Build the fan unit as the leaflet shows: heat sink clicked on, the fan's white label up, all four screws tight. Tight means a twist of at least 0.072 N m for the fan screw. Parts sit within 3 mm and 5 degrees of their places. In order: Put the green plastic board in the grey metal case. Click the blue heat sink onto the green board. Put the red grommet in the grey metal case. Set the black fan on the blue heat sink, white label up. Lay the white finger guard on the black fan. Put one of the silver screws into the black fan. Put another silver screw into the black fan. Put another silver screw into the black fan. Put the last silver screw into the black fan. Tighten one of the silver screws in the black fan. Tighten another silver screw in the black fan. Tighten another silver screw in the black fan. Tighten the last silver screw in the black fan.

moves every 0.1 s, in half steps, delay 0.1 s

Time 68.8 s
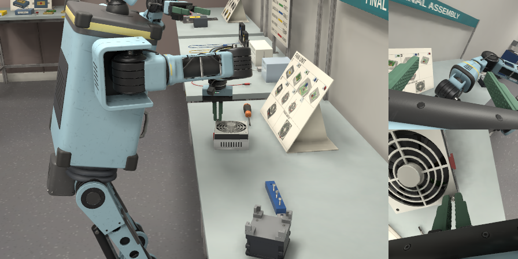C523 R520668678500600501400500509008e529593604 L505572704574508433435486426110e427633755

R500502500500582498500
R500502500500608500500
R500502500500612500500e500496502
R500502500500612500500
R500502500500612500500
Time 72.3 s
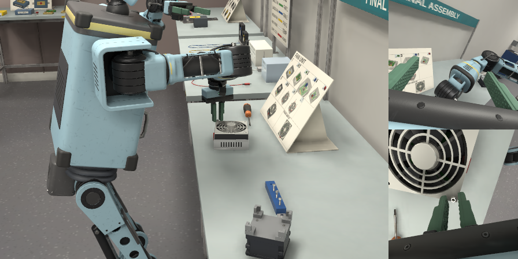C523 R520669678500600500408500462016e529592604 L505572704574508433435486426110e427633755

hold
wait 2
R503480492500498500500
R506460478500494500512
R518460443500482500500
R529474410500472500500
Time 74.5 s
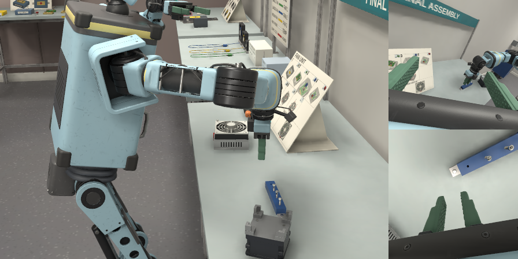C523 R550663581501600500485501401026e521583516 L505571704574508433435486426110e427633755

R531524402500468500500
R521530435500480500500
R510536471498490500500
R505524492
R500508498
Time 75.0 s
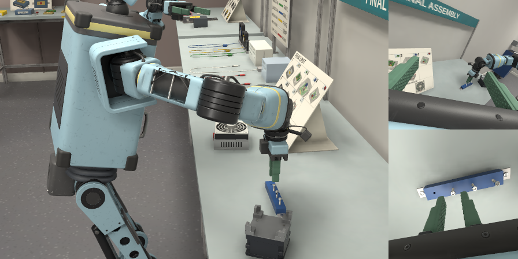C523 R555671563500600499505499400026e512588506 L505572704574508433435486426110e427633755

hold
hold
R500510502
R500520502
R500524502
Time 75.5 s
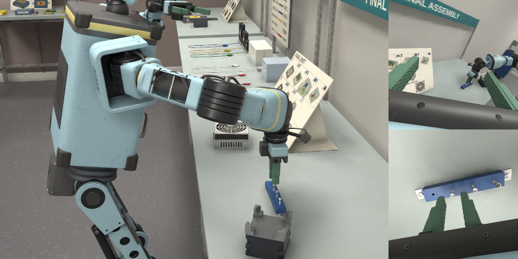C523 R555673563500600499505499400026e512588506 L505572704574508433435486426110e427633755

R500518500e506498504
R500510500
hold
hold
R500500500502500500474
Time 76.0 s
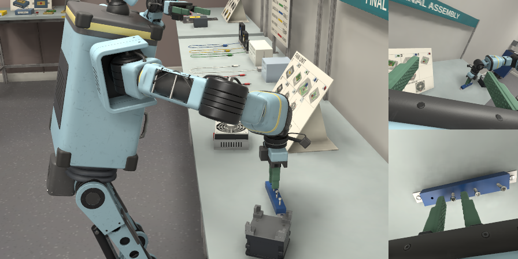C523 R555676563500600499505499400026e513588507 L505572704574508433435486426110e427633755

hold
R500502500500500500500
hold
R500500500
hold
hold
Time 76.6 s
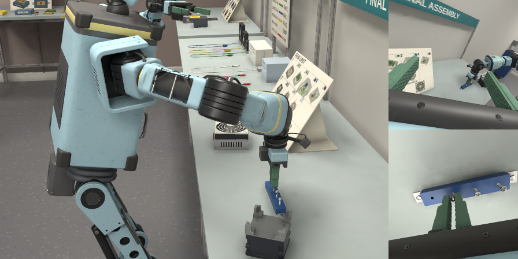C523 R555676563500600500505500400007e513588507 L505572704574508433435486426110e427633755

hold
R500482500
R500464500
R500456500
R500462500
R500478500
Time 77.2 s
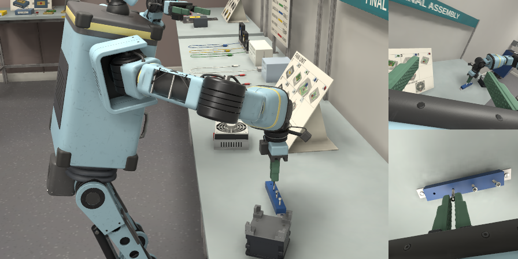C523 R555670563501600500505500400007e512587505 L505572704574508433435486426110e427633755

hold
R500500500
hold
R500498502500496500500
R499488518500476500500
R495476536500454500500
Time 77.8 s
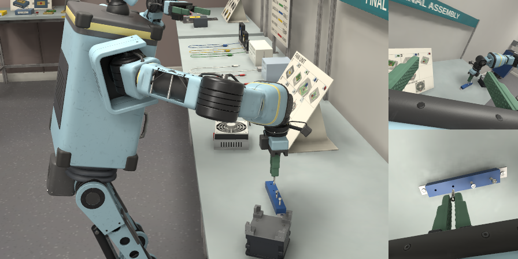C523 R555667563500600500506500400007e511586505 L505572704574508433435486426110e427633755

R492470556500430500500e526482526
R491470568500412500500e533480537
R491476574500404500500e537484543
R491484574502402500500e537488547
R489490573500402502500e539490549
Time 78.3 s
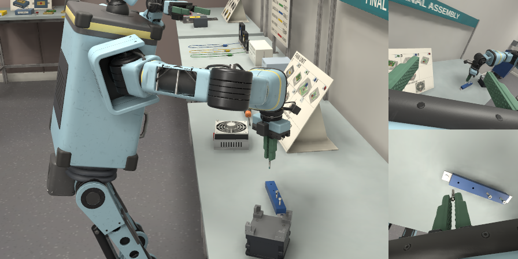C523 R553659578501600500567499426007e518582513 L505571704574508433435486426110e427633755

R491486574500402500500e536490553
R491486574500402500500e534490555
R491484576502400500500e532488556
R489490573502400502500e532492562
R491488574500402500500
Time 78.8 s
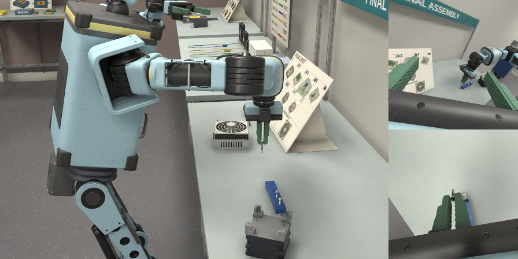C523 R550656599500600500600500509007e528580528 L505572704574508433435486426110e427633755

R491486574500402500500
R491492574500402500500
R491492574502402500500e519496564
R491492574502400500500e517496567
R491494574502402500500e515500567
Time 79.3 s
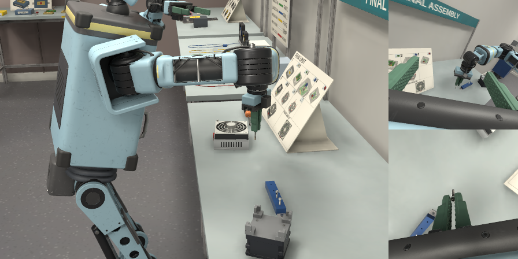C523 R548653619500600500553500585007e535579545 L505572704574508433435486426110e427633755

R491496574500402500500e513506571
R491498574500400498500e509506571
R491500574502400498500e505506571
R491504574502402500500
R491510570500408500500
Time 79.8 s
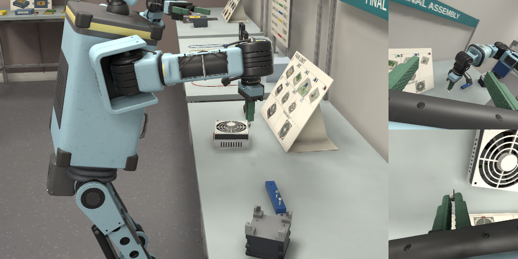C523 R545652639501600500464500593007e538579564 L505571704574508433435486426110e427633755

R495526548500436500500
R498534524500468498500
R500526506
R500508502502498500500
hold
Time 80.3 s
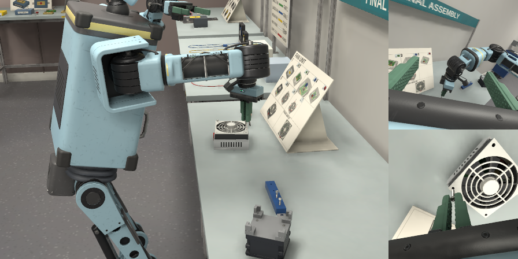C523 R544658649501600500424501565007e538584575 L505572704574508433435486426110e427633755

hold
R500508500
R500514498
R500514498
R500510500
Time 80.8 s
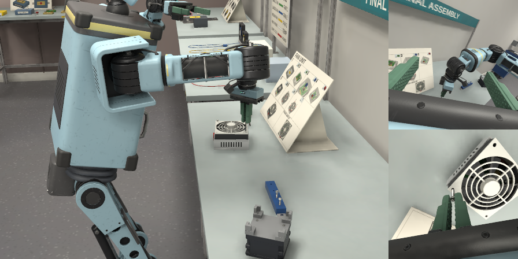C523 R544660649500600500424500565007e538585575 L505572704574508433435486426110e427633755

hold
R500502500500498500500
hold
hold
R500504500
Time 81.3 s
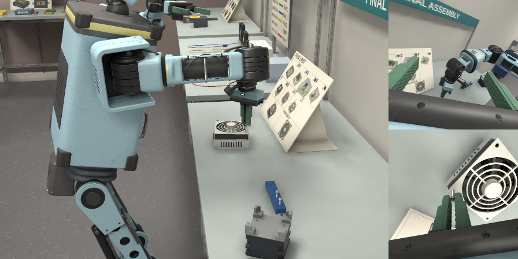C523 R544661649501600500423500564007e538586575 L505572704574508433435486426110e427633755

R500508500
hold
R500502500
hold
hold
R500506500500488500500
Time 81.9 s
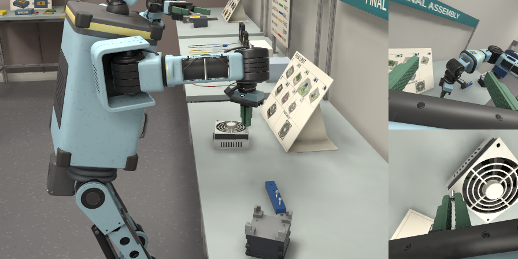C523 R544662649501600500423500564007e538587575 L505572704574508433435486426110e427633755

R500512500500476500500
R500516500500470500500
R500516500500468500500
R500514500500468500500
R500514500500470500500
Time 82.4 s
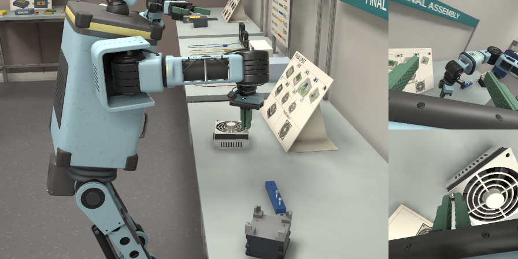C523 R544665649500600500412500547007e538589575 L505572704574508433435486426110e427633755

R500514500500470498500
R500514500500480498500
R498508500500530500500e500498506
R500504500500584500500e500496504
R500504500500608500500
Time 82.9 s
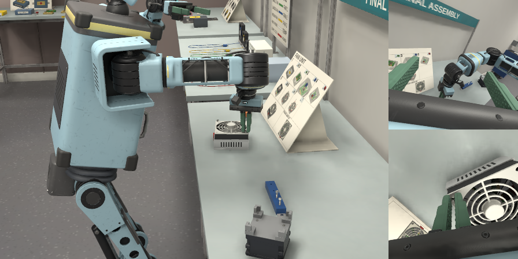C523 R544668649501600500407501538007e537590576 L505572704574508433435486426110e427633755

R500504500500612500500
R498504500500614500500
R498502500500614500500e500498500
R498502500502614500500
R498502502502614500500
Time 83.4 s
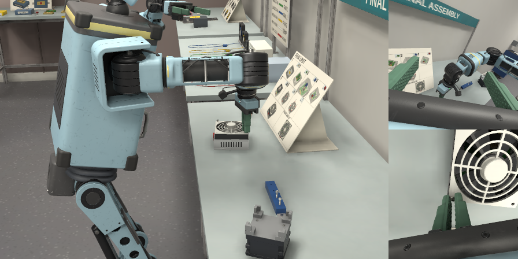C523 R544668649501600500484501599007e537590576 L505572704574508433435486426110e427633755

R498502502502612500500
R498502502502612502500e500498502
R498502502502614502500
R498502502500614500500
R500502502500612500500
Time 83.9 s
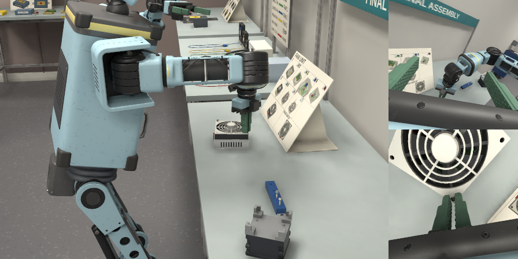C523 R544668649501600500578500563007e537589576 L505572704574508433435486426110e427633755

R500502502502612500500
R500502502502614500500
R500502502500614500500
R500502502500614500500e500496504
R500502502500614500500
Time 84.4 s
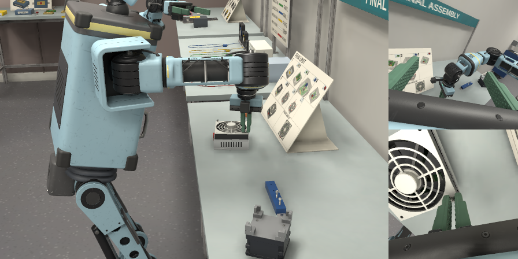C523 R544668649501600500594499465007e537590576 L505572704574508433435486426110e427633755

R500502502500612498500
R502502502500612498500
R502502502502612500500
R502502502502612500500
R502502502500612500500e500496502
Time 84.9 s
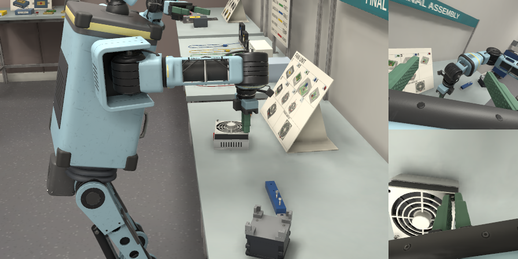C523 R544668649501600500516500401007e537590576 L505572704574508433435486426110e427633755

R502500502500612500500
R502500502500614500500
R502500500500614500500
R500500500500614498500
R500500500500604498500
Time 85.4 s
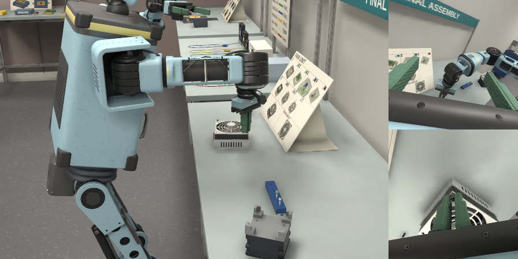C523 R544668649500600500422500437007e537590576 L505572704574508433435486426110e427633755

R500500500500564500500e500494502
hold
R500500500500504500500
hold
hold
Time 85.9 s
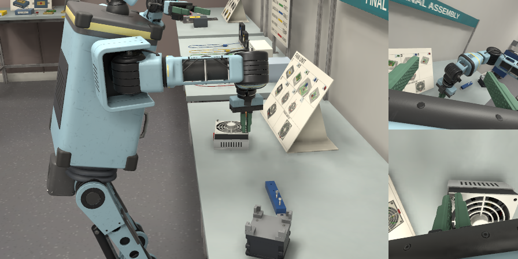C523 R544668649501600500402501482007e537589576 L505572704574508433435486426110e427633755

R500500500500500500510
R500500500500500500506
hold
hold
hold
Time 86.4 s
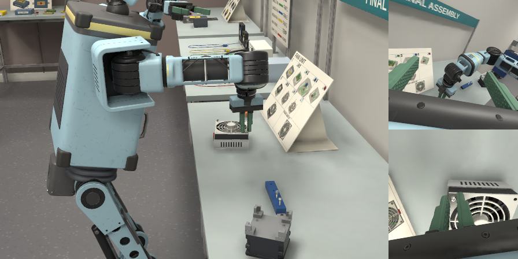C523 R544668649501600500402501482013e537589576 L505572704574508433435486426110e427633755

hold
R501480490500496500500
R504460474500490500512
R508460438500474500500
R511476403500458502500
R515486381500450502500
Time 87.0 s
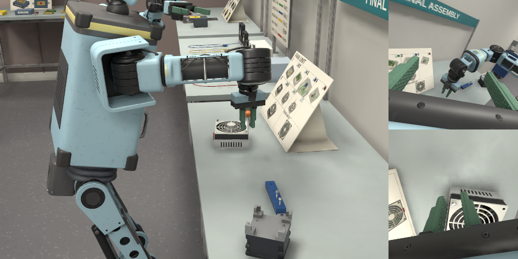C523 R545662640501600500405501468025e538585569 L505572705574508433435486426110e427633755

R515492375500446500500
R515494377500446500500e474488384
R515496377500446502500e466490389
R515500377498446502500e458496393
R515504377498448500500e451502398
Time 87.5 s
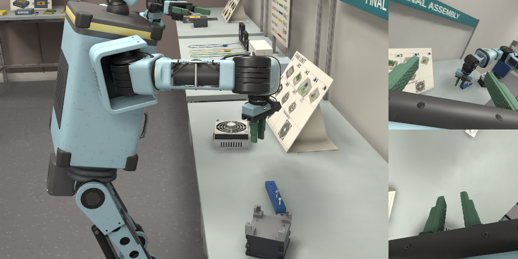C523 R549660606500600501432501427025e533583537 L505572704574508433435486426110e427633755

R515508375500448500500e443506402
R515512375500446500500e438510409
R515512379500446500500e436512417
R515518379498446500500e437512429
R515522383498448500500
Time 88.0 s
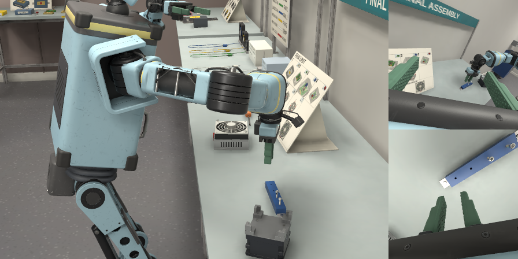C523 R553663573500600500475500403025e517585511 L505572704574508433435486426110e427633755

R514526395500454500500
R507538428500470500500
R506536466498484498500
R503524490
R502508498500498500500
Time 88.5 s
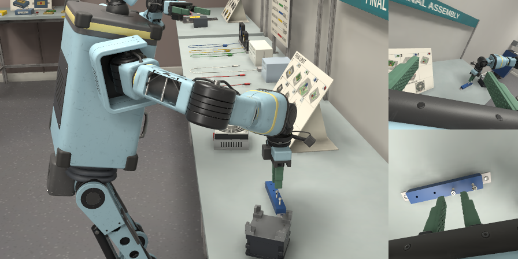C523 R556671553501600500504500400025e506588501 L505572704574508433435486426110e427633755

hold
hold
R498512502
R500522502
R500522500
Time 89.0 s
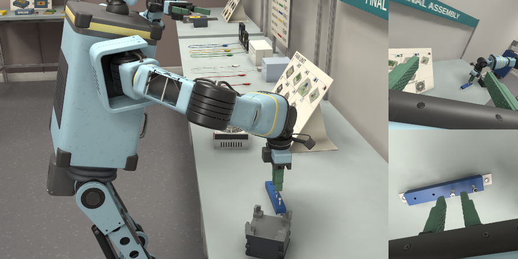C523 R555673553500600500505500400025e506589501 L505572704574508433435486426110e427633755

R500518500
R500512500
hold
hold
R500500500500500500474
hold
